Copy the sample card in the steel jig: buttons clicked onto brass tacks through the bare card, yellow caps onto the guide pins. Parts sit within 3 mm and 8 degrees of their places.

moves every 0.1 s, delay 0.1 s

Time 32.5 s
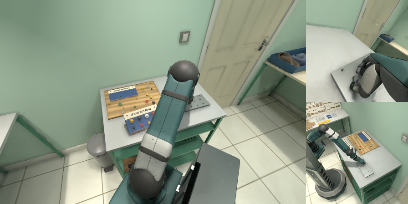C546 R557682419480596521573500568004t518534606i519561608m507544574e525563338 E440546

R500497500
R499493499t499501500
R496487499
R492483500500499500500t500499500i499500500
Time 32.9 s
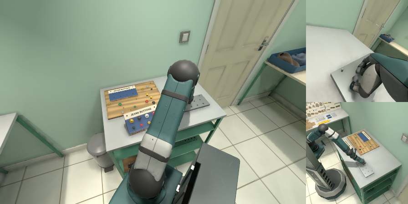C546 R557681419480596521573500568003t517534606i519561608m507544574e524561337 E440546

R482483503500497500500
R472486504500495500500
R462491506501494500500
R455494507501493501500
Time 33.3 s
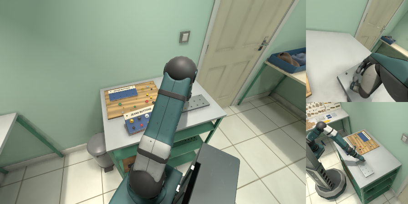C546 R548674420479596521570500572004t518533606i518561608m507544574e519557334 E440546

R449498508501492501500
R446499509501492501500
R445500510501492502500
R444500510501492502500
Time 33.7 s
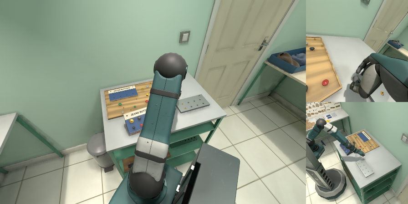C546 R528673423476595520562499579004t518533606i518561608m507544574e510555336 E440546

R444501509501492502500
R444501508501492502500
R445500509501492502500
R445500509501492502500
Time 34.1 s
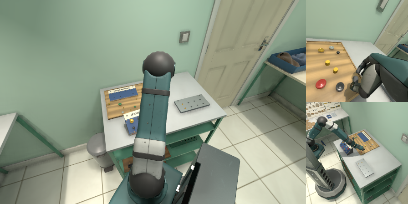C546 R506674426471594518552500585004t518533606i518561608m507544574e502556338 E440546

R445500509501492502500
R447500508501492502500
R452502508501493502500
R458505507501493501500
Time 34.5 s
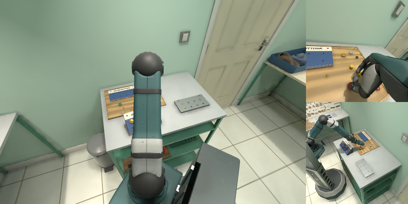C546 R485673430467593515542500591004t518533606i518561608m507544574e494557340 E440546

R466510505500494501500
R474513503500496501500
R484514502
R492512501500499500500
